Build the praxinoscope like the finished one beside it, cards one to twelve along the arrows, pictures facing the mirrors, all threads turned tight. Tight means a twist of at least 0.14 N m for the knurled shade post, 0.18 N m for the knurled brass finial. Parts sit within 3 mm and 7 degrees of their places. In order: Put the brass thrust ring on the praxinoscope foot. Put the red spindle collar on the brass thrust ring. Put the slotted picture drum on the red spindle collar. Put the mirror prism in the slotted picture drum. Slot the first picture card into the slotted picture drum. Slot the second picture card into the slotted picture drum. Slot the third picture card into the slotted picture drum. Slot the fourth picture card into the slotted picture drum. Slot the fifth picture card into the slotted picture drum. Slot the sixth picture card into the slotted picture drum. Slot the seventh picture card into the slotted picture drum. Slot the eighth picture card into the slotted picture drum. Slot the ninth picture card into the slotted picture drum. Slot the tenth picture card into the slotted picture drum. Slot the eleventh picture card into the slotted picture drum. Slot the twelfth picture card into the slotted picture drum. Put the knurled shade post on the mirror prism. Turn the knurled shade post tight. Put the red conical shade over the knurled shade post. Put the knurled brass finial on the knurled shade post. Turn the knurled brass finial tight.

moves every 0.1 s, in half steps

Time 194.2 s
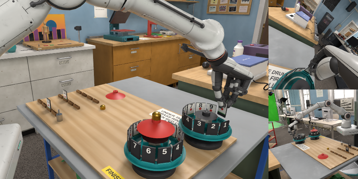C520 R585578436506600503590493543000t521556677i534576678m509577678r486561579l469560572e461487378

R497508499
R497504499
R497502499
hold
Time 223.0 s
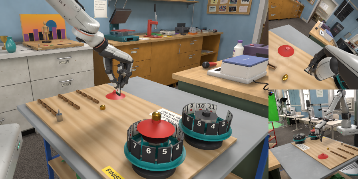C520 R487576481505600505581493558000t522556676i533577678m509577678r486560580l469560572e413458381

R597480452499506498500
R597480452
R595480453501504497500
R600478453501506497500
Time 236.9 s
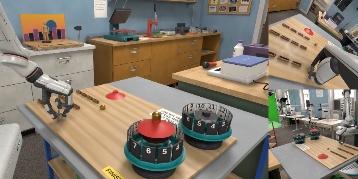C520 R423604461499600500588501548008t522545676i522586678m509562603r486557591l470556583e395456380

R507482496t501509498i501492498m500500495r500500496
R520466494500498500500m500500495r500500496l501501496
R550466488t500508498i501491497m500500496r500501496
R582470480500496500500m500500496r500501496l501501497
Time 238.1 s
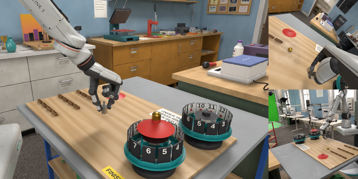C520 R475588449498600500583502556008t521546676i522586677m510564589r485560580l469560572e405453366

R587474478501498497500
R578476480499496498500
R573478480
R571478481501498497500
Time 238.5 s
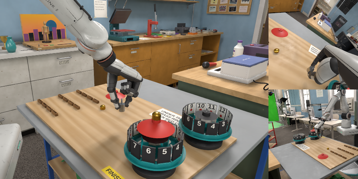C520 R492584445498600499582502557008t521546676i522586677m510564589r485560580l469559572e410454367

R570478480501496497500
R573478480499496498500
R585476477499496498500
R595476474
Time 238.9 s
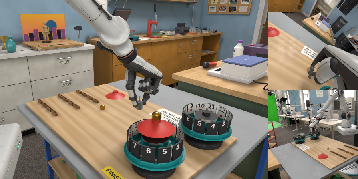C520 R510580440498600499580502560008t521546676i522586677m510564589r485560580l469559572e417456368

R599474474501496497500
R601474473501494497500
R603474472
R603472474499496498500
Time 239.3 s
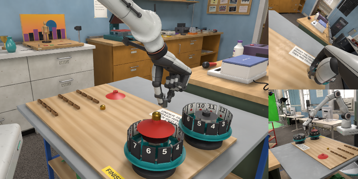C520 R533574435498600499578502562008t521546676i522586677m510564589r485560580l469559572e429460370

R600474476499496498500
R599474474501496497500
R599474474501496497500
R599472474501496497500
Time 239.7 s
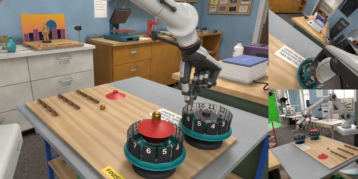C520 R556569430498600499576502565008t521546676i522586677m510564589r485560580l469559572e442468370

R587478478
R565486482501498497500
R536498491501498497500
R510508497
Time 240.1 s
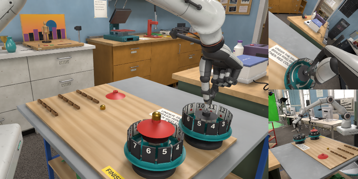C520 R568568427498600499574502567008t521546676i522586677m510564589r485560580l469559572e453476371

R497512499
R497506499
R497502499
R497500499
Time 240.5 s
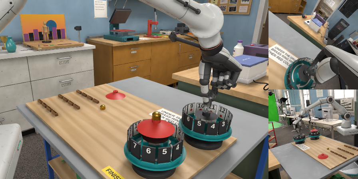C520 R568570427499600499575501567008t521546676i522586677m510564589r485560580l469559572e453476371

hold
R499498498
hold
R499500498
hold
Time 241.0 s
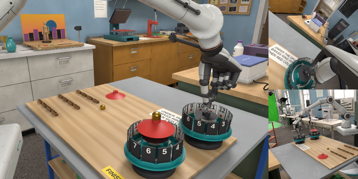C520 R568570427499600499575501567008t521546676i522586677m510564589r485560580l469559572e453476371

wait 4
R496496497
R495496498
hold
hold
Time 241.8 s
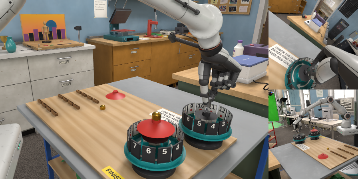C520 R567570427499600499575501567008t521546676i522586677m510564589r485560580l469559572e452475371

hold
R499500498
R498502496503500501500
R498504496
R498506496501500502500
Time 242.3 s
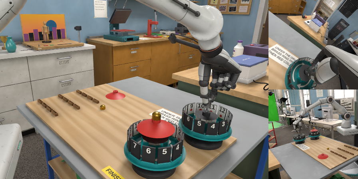C520 R567571427499600500575501567008t521546676i522586677m510564589r485560580l469559572e453476370

R497506499
R499506498
R499504498
R497504499
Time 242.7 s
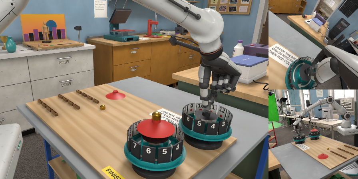C520 R567573427498600500575501567008t521546676i522586677m510564589r485560580l469559572e454477371

R497504499
hold
R498502496
R498502496
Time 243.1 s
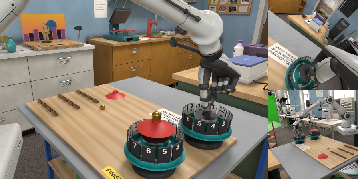C520 R567574427498600500575501567008t521546676i522586678m510564589r485560580l469559572e454477371

R497504499
R497496499
hold
hold
